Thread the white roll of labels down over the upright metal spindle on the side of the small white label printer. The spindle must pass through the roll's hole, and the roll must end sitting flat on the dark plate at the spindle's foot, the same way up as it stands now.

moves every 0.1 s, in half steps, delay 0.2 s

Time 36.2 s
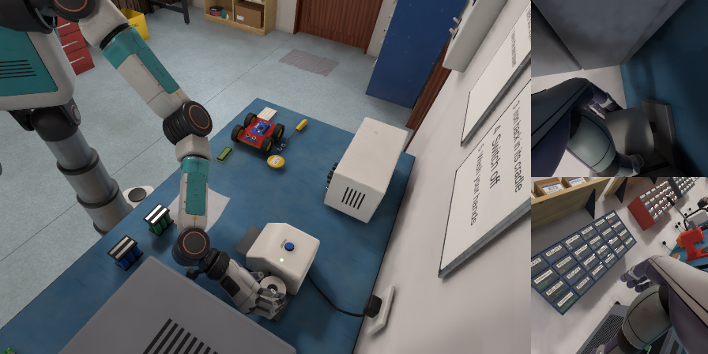C549 R388575301596517478480487403093t515490622i521603619m504605623r487605619l472601598e324641374 L514677309578558524465507593058t515491623i521418623m504418624r487420620l473423607e457623398

L498510502
hold
L498502500
hold
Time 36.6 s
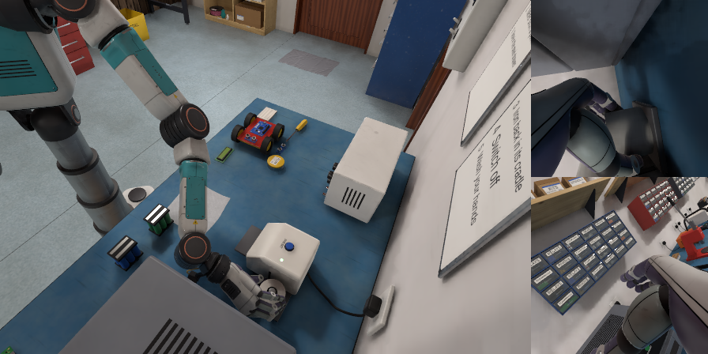C549 R388575301596517478480487403093t515490622i521603619m504605623r487605619l472601598e324641374 L514679309578558524465508593058t515491623i521418623m504418624r487420620l473423607e456624397

hold
L500500500
hold
hold
hold
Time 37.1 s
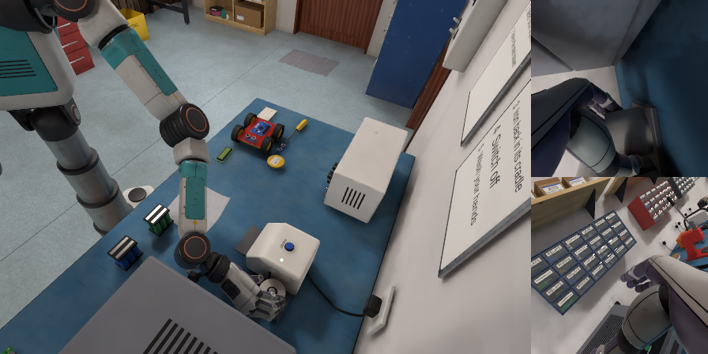C549 R388575301596517478480487403093t515490622i521603619m504605623r487605619l472601598e324641374 L514679309578558524465507593062t515493623i521417623m504417624r487419620l473423607e456624397

Lt499490499i500504500m500509499r501503500
Lt500498500i500501500m500501500r500501500
Lt500501500i500499500m500499500r500499500
Ll500499500
Li500499500m500499500r500499500l500498500
Lt500501500i500499500r500499500l500498500
Lt500504500i500496500m500496500r500495500l500495499
Lt500507499i500491499m500491500r501488500l500491498
Lt500505498i500491498m500492499l500491498
Lt500501499l500491497
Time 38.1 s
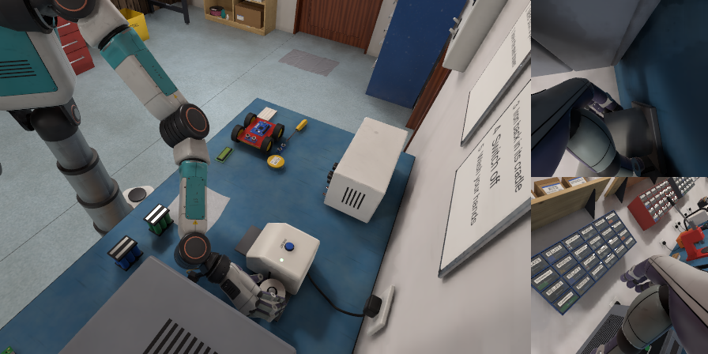C549 R388575301596517478480487403093t515490622i521603619m504605623r487605619l472601598e324641374 L514679309578558524465507593070t515497623i521412623m504412624r487413620l473417606e456624397

Li500498500l499493498
Lt500498500
L498488500i500501500
L496466501
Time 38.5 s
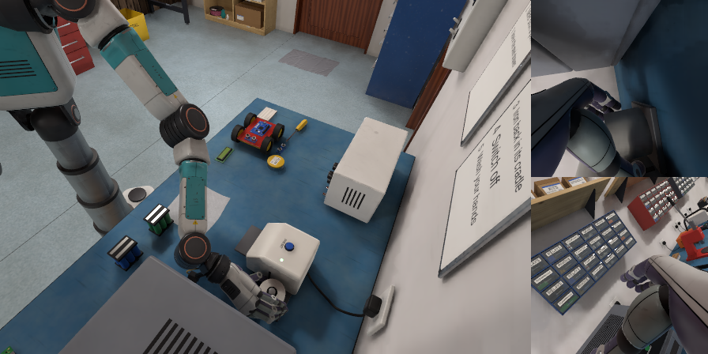C549 R388575301596517478480487403093t515490622i521603619m504605623r487605619l472601598e324641374 L514679309578558524465507593076t515498622i521406622m504407623r488407620l472408603e456624397

L494444503i500501500
L493430505
L483420509
L469414518
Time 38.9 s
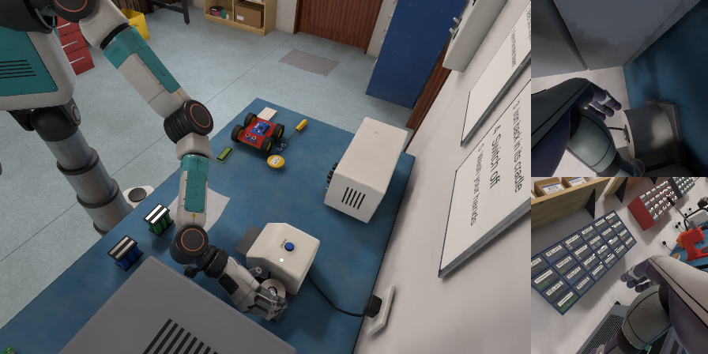C549 R388575301596517478480487403093t515490622i521603619m504605623r487605619l472601598e324641374 L513668309578558524465508594075t515498622i521408622m504407623r488407620l472407603e460622401

L456414528t500501500i500499500m500499500r500499500l500499500
L442424540500498500500t500505500i500495499m500495500r500495500l500496498
L433436548498498500500t500508500i500493498m500492500r500492500l500494497e515494540
L430452553498500500500t501510500i500491497m500490500l500493496
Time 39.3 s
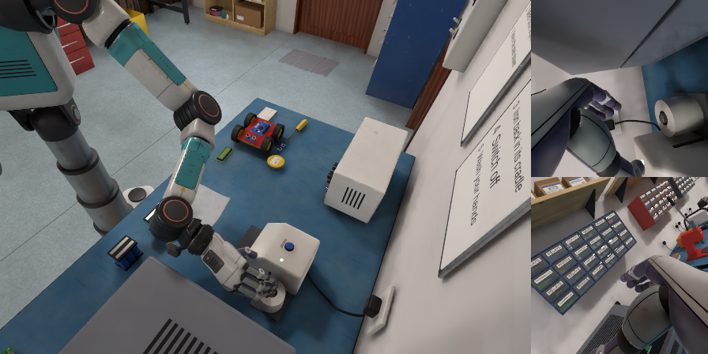C549 R388575301596517478480487403093t515490622i521603619m504605623r487605619l472601598e323641374 L501648317578559524465508593081t514501622i521405621m504404623r488403620l472405602e464620409

L434466552498500500500t501508500m500492500r500493500
L448476541498498500500
L466484526498498502500t500502500
L484494513i500499500
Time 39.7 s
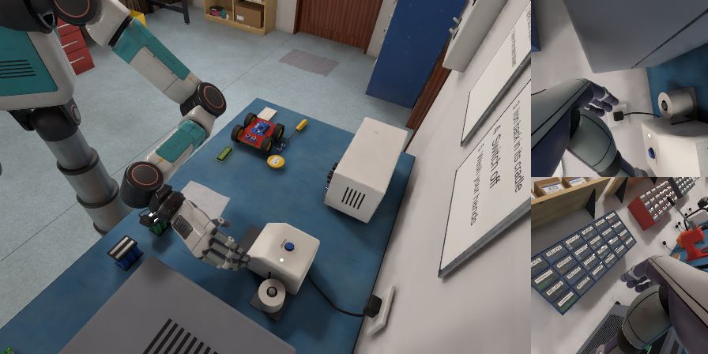C549 R388575301596517478480487403093t515490622i521603619m504605623r487605619l472601598e323641374 L489641326577559522466510594093t515510622i521397619m503395623r488395620l472399599e465620417

L497500505500498500500
hold
hold
hold
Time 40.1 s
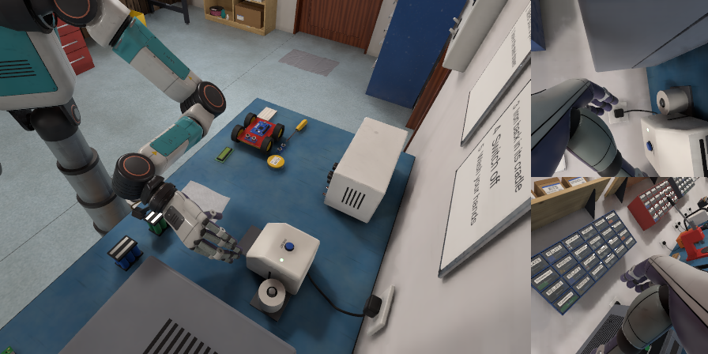C549 R388575301596517478480487403093t515490622i521603619m504605623r487605619l472601598e323641374 L487641328577560522465510593093t515510622i521396619m503395623r488395620l472399599e465621418

hold
hold
hold
hold
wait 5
